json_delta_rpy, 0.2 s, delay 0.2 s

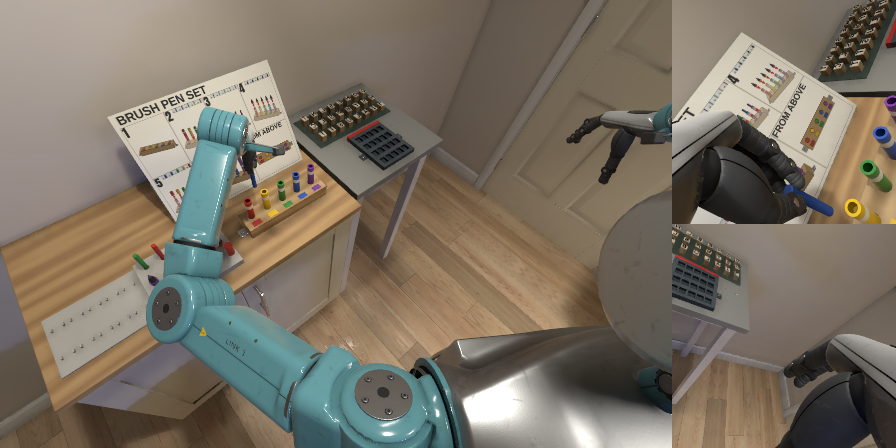R 484 -296 302, 0 0 -100, 100 0 0, 96, tips 15 -12 123, 21 106 124, 4 106 125. L 595 422 197, 3 0 -100, -100 -8 -3, 2, tips 15 -37 124, 24 -55 125, 6 -54 125. Base. Camera 53 309 742, 56 -11 -82, -10 -99 6

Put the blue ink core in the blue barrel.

{"left": {"position": {"x": 22.1, "y": -40.5, "z": 2.4}, "rotation": {"roll": 0.2, "pitch": -0.3, "yaw": 0.0}, "grip": 0.00}}
